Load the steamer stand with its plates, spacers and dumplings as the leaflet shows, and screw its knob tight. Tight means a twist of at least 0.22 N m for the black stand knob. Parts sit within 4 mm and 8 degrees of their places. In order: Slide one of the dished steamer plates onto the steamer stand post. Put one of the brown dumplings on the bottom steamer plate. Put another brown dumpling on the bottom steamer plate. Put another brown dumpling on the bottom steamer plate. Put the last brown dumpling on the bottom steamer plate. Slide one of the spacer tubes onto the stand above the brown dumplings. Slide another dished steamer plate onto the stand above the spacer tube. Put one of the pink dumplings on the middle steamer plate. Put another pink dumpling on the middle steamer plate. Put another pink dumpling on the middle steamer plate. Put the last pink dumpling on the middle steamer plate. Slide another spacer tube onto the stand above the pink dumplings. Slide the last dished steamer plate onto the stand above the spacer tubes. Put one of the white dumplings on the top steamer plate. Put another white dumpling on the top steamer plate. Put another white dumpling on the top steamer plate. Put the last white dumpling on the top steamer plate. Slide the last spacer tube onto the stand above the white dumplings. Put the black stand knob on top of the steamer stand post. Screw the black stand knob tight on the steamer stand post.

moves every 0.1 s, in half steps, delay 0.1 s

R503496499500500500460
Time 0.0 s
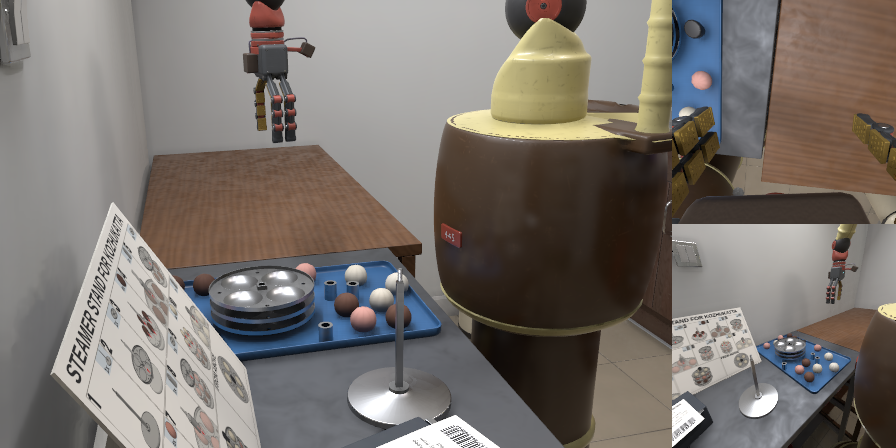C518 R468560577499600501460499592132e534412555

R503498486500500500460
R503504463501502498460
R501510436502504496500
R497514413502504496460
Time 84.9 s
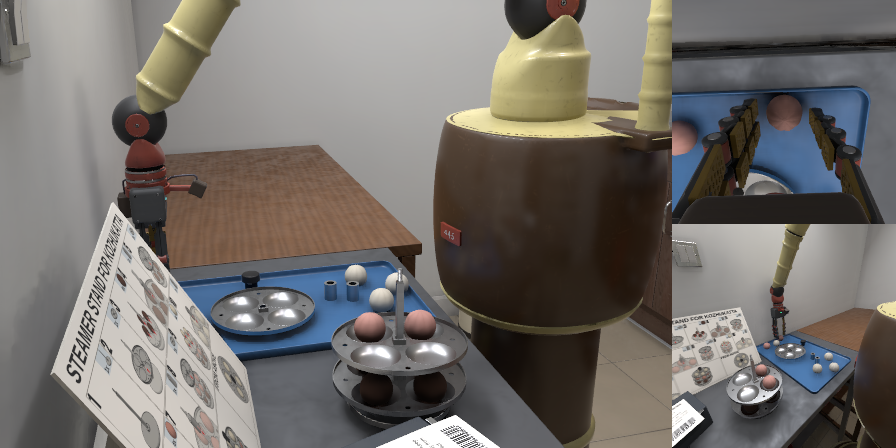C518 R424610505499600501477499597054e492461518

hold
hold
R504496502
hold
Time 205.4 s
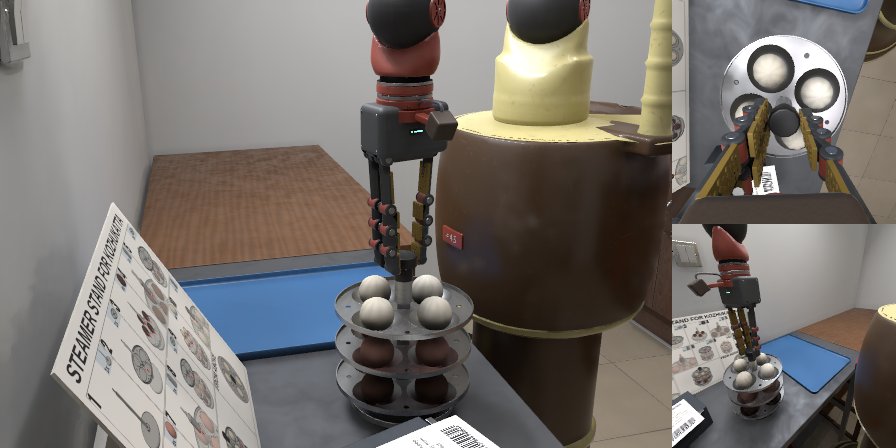C518 R520570438501600502592498539032e556417489

R496500498499534502500
hold
hold
hold
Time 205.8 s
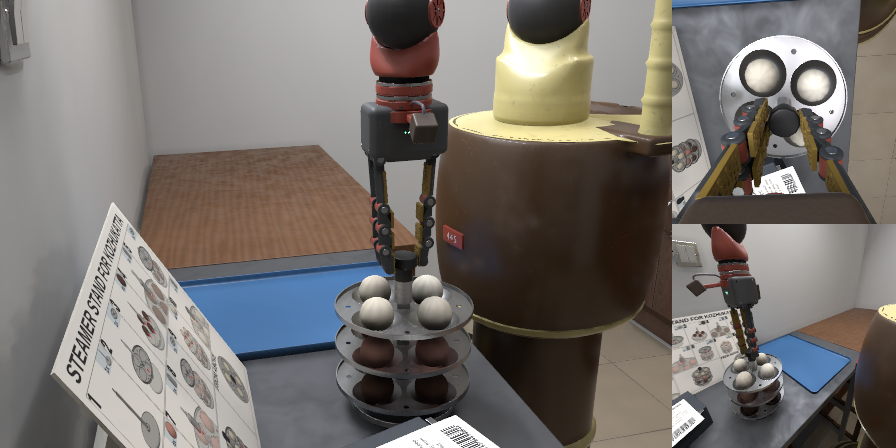C518 R520570438502600502598498520032e556417488

R501496503500500500500
hold
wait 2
R503496504
hold
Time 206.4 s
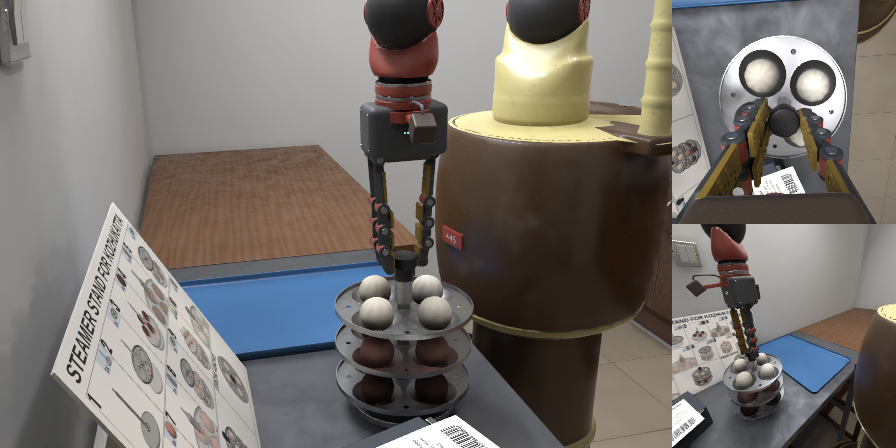C518 R520570438502600503598497520032e556417488

R503496504500500500500
hold
R501496503500500500538
R499498502497500501500
R496498498496502503500
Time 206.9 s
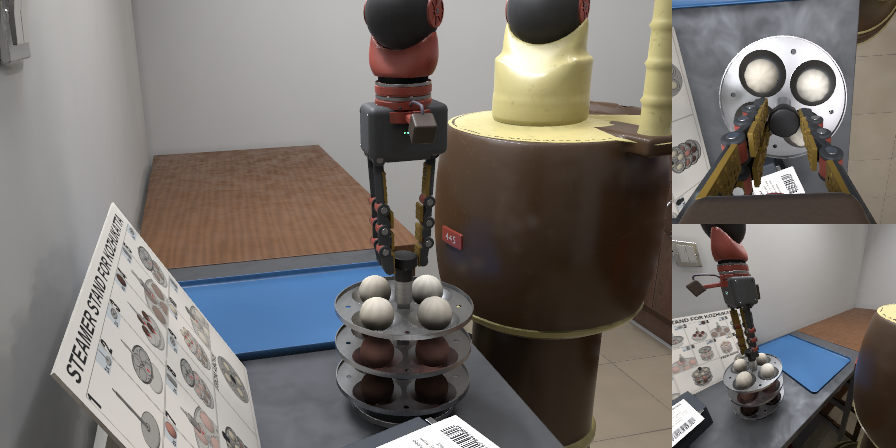C518 R520570438502600503598497520032e556417488

hold
R496494498
R498478499
R501458503
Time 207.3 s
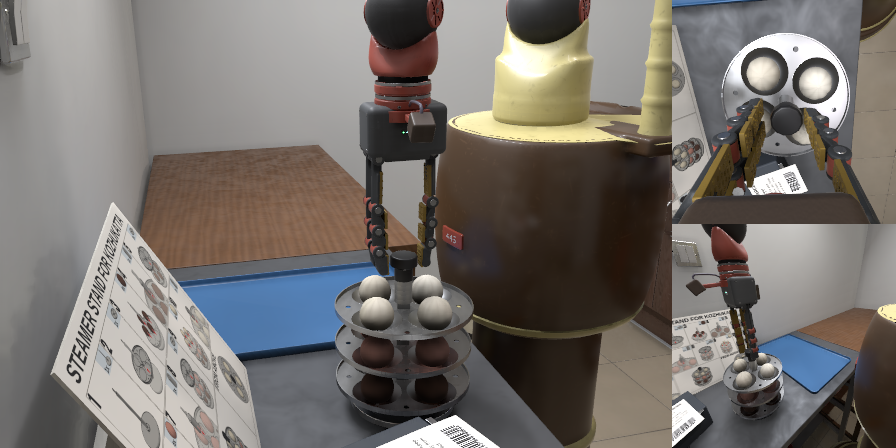C518 R520570438501600501598498519046e556417489

R503438504
R503424504
R501412503
R499412502
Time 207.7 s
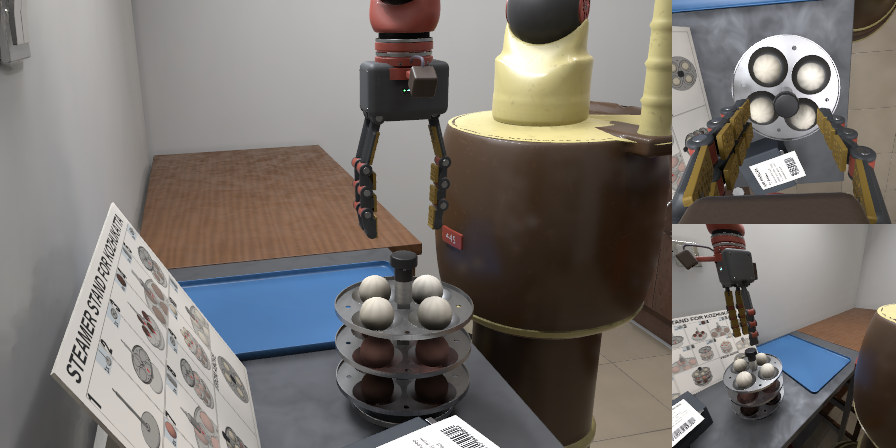C518 R520556438501600501598499519070e560411495

R499426502
R501448503
R502472501
hold
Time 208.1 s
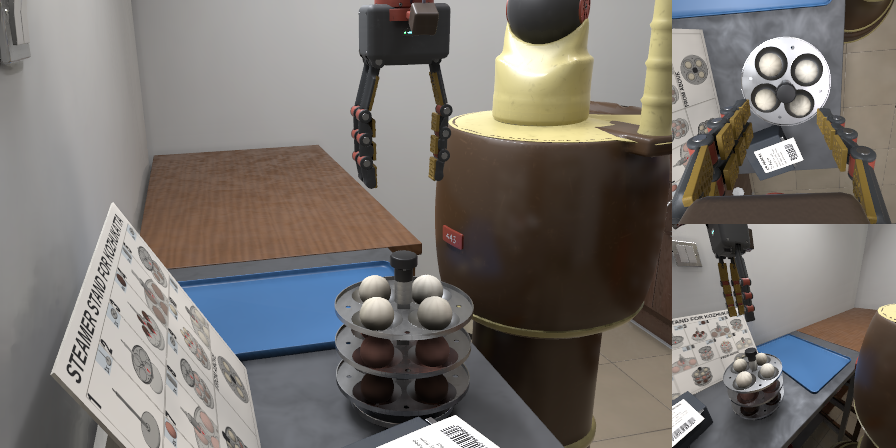C518 R519543438501600501598499519070e565405502

hold
hold
R500496504
hold
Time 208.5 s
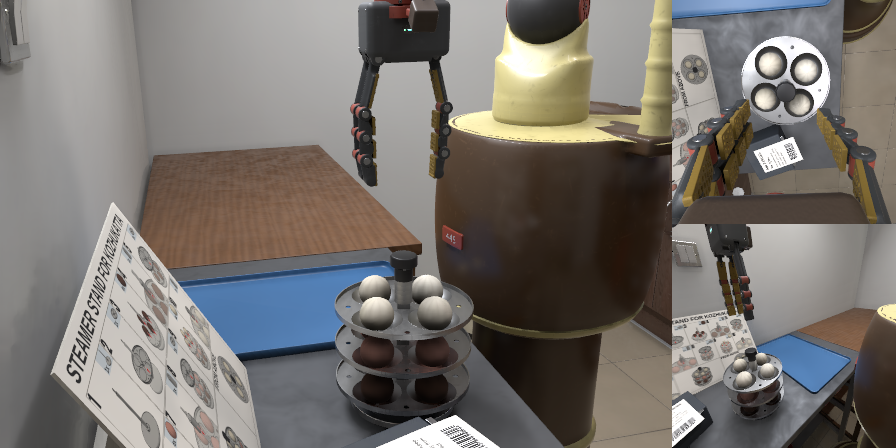C518 R520543437501600501598499519070e565405502

hold
hold
hold
hold
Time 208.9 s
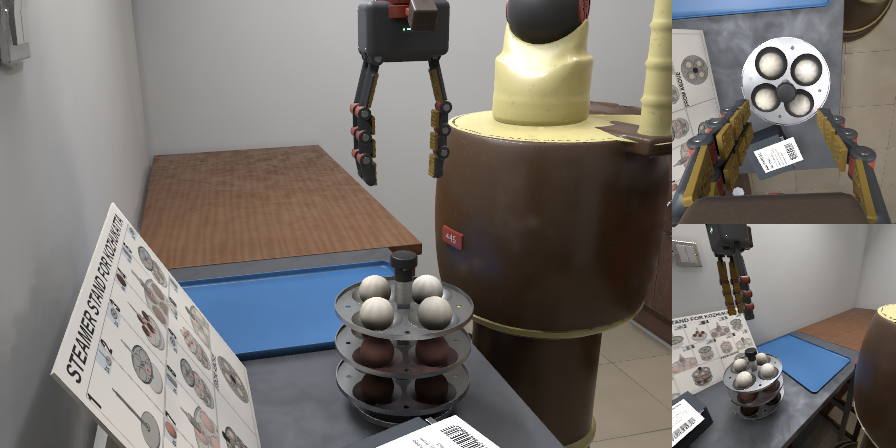C518 R519543437501600501598499519070e565405502

hold
hold
hold
hold
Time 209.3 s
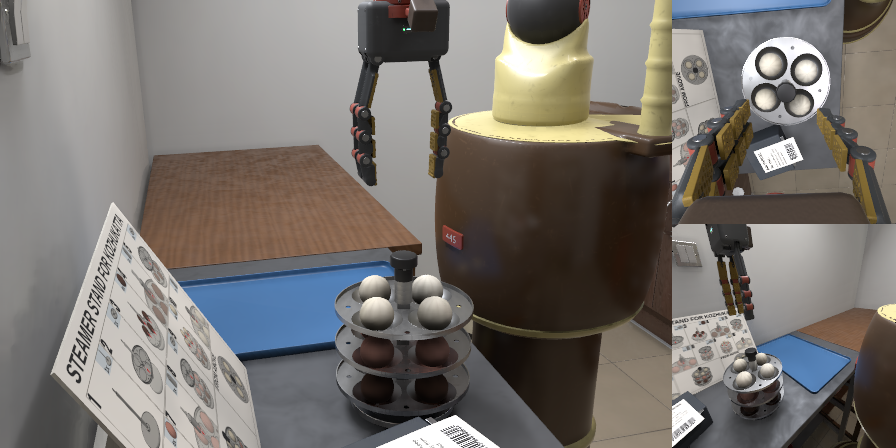C518 R519543437501600501598499519070e565405502

done
